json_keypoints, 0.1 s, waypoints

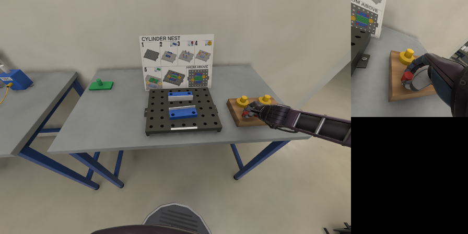R 595 -232 59, 24 23 -94, 95 -28 17, 18, tips 13 23 104, 20 53 105, 5 54 105, -8 34 54, -18 33 49. Base. Camera 127 13 519, 63 13 -76, 20 -98 0
{"arm": {"points": [565.8, -260.4, 172.3, 576.5, -227.0, 56.0, 612.5, -237.5, 62.5], "thumb": [12.9, 23.0, 104.2], "index": [19.8, 53.4, 105.1], "middle": [5.1, 54.0, 104.9], "ring": [-8.1, 33.7, 53.9], "little": [-18.0, 33.1, 48.8]}, "base": [0.0, 0.0, 0.000]}

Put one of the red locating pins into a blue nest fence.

{"arm": {"points": [566.5, -261.5, 172.2, 583.5, -229.7, 57.2, 605.4, -236.1, 60.9], "thumb": [13.9, 37.4, 99.9], "index": [19.0, 47.1, 103.5], "middle": [5.0, 48.0, 102.8], "ring": [-8.1, 33.8, 52.3], "little": [-17.0, 33.1, 47.6]}, "base": [-0.4, -0.1, -0.001]}
